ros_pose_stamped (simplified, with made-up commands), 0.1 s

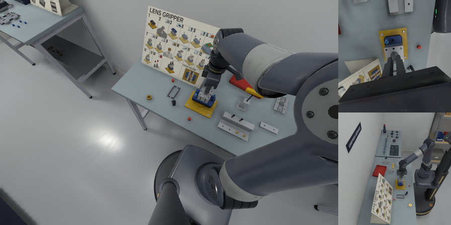R 384 207 144, 0 -1 -100, -99 -17 0, 11. Base. Head 30 64. Camera -6 185 611, 38 22 -90, 50 -87 0
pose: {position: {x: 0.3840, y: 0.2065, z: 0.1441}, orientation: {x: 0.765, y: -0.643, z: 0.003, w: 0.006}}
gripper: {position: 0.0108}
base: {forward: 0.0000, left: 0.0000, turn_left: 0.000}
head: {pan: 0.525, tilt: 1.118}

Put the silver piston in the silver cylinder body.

pose: {position: {x: 0.3840, y: 0.2060, z: 0.1386}, orientation: {x: 0.766, y: -0.643, z: 0.003, w: 0.005}}
gripper: {position: 0.0071}
base: {forward: -0.0001, left: 0.0002, turn_left: 0.000}
head: {pan: 0.523, tilt: 1.117}
